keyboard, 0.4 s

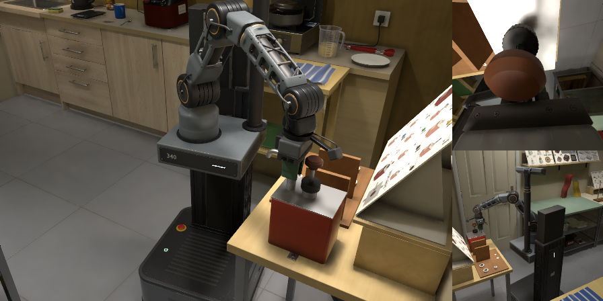R 170 543 818, -2 100 2, -51 0 -86, 20. Base. Camera 748, 1 51 86, 100 -1 0

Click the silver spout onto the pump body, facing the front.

> a1 r20 w1 x6
